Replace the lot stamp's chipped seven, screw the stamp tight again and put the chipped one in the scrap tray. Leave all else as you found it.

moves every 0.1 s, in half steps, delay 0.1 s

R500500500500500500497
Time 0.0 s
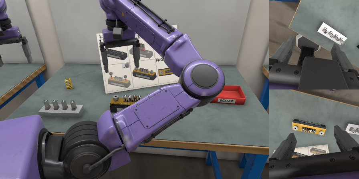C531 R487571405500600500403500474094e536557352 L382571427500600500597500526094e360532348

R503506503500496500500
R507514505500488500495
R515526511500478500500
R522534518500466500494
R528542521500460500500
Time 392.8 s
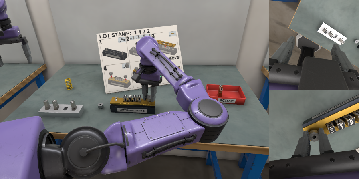C531 R510616422500600499411501546024e541582348 L383571427500600500597500526094e360533348

R499500498500608500497
R499500498500606500497
R499500498500580500497
R499500498500546500497
hold
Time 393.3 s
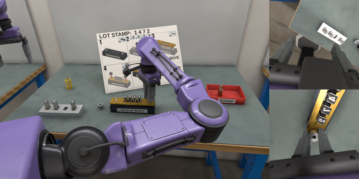C531 R510616422499600499464500593024e541582348 L383571427500600500597500526094e360533348

R499500498500506500500
hold
hold
hold
hold
R499500498500500500515
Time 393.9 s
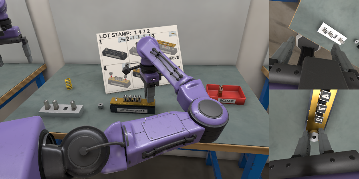C531 R510616422499600499472500596024e541582348 L383571427500600500597500526094e360533348

R499500498500500500513
hold
R500498500
hold
hold
hold
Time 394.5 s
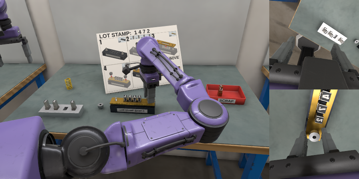C531 R510616422499600499472501596037e541582348 L383571427500600500597500526094e360533348

R500500500
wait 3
R500500500500490500500
R500500500500466500500
R500500500500442500500
R500500500500426500500
R500498500500420500500
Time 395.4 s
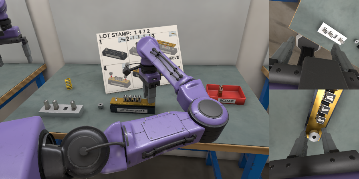C531 R510616422499600499459500591037e541582348 L383571427500600500597500526094e360533348

R500498500500418500500
R500498500500418500500
R500500500500418500500
R500500500500418500500
R500500500500418500500
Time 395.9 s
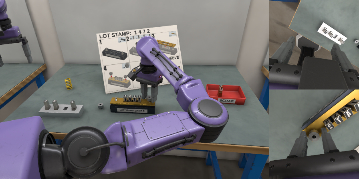C531 R510616422500600499416500554037e541582348 L383571427500600500597500526094e360533348

R499500498500418500500
R500500497500416500500
R502500499500416500500
R500500500500418500500
R500500500500418500500
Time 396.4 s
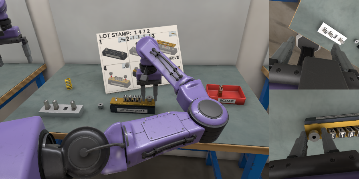C531 R510616422500600499400500499037e541582348 L383571427500600500597500526094e360533348

R498498501500418500500
R498498501500418500500
R500500500500418500500
R500500500500418500500
R500500500502416499500
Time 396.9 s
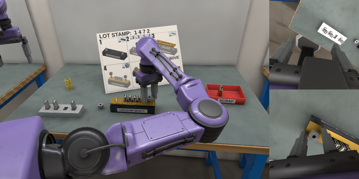C531 R510616423501600499417500445037e541582348 L383571427500600500597500526094e360533348

R500500500502416499500
R500500500500418500500
R500500500500418500500
R500500500500418500500
R500500500500418500500
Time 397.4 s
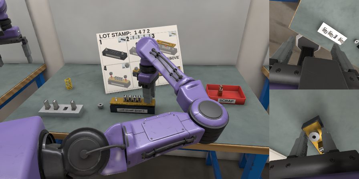C531 R511616423501600500461500408037e541582348 L383571427500600500597500526094e360533348

R500500500500418500500
R500498500500418500500
R498498501500426500500
R500498500500450500500
hold
